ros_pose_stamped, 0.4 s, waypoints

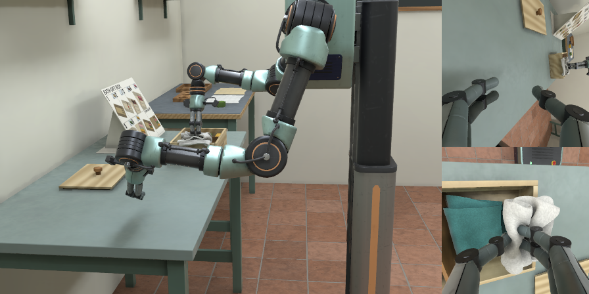R 470 -452 112, 0 24 -97, 1 97 24, 7, tips 0 -13 144, 12 11 146, -12 11 145. L 521 141 111, 15 -79 -60, -21 -61 76, 50, tips 0 34 146, 12 -33 147, -12 -33 147. Base. Camera 110 1551 563, 13 -96 -24, -99 -13 -2
right_pose: {position: {x: 0.4702, y: -0.4518, z: 0.1118}, orientation: {x: 0.005, y: 0.992, z: 0.122, w: 0.000}}
right_gripper: {position: 0.0069}
right_thumb: {thumb_x: 0.0000, thumb_y: -0.0131, thumb_z: 0.1441}
right_index: {index_x: 0.0115, index_y: 0.0107, index_z: 0.1457}
right_middle: {middle_x: -0.0115, middle_y: 0.0111, middle_z: 0.1454}
left_pose: {position: {x: 0.5215, y: 0.1408, z: 0.1114}, orientation: {x: 0.891, y: -0.064, z: 0.113, w: 0.435}}
left_gripper: {position: 0.0501}
left_thumb: {thumb_x: 0.0000, thumb_y: 0.0342, thumb_z: 0.1456}
left_index: {index_x: 0.0115, index_y: -0.0329, index_z: 0.1468}
left_middle: {middle_x: -0.0115, middle_y: -0.0331, middle_z: 0.1468}
base: {forward: 0.0000, left: 0.0000, turn_left: 0.000}

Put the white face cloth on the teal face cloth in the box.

right_pose: {position: {x: 0.4703, y: -0.4588, z: 0.1032}, orientation: {x: 0.005, y: 0.993, z: 0.114, w: 0.001}}
right_gripper: {position: 0.0002}
right_thumb: {thumb_x: 0.0000, thumb_y: 0.0047, thumb_z: 0.1352}
right_index: {index_x: 0.0115, index_y: -0.0037, index_z: 0.1391}
right_middle: {middle_x: -0.0115, middle_y: -0.0015, middle_z: 0.1403}
left_pose: {position: {x: 0.5214, y: 0.1410, z: 0.1113}, orientation: {x: 0.891, y: -0.064, z: 0.113, w: 0.435}}
left_gripper: {position: 0.0499}
left_thumb: {thumb_x: 0.0000, thumb_y: 0.0349, thumb_z: 0.1456}
left_index: {index_x: 0.0115, index_y: -0.0325, index_z: 0.1467}
left_middle: {middle_x: -0.0115, middle_y: -0.0327, middle_z: 0.1467}
base: {forward: -0.0001, left: 0.0002, turn_left: 0.000}
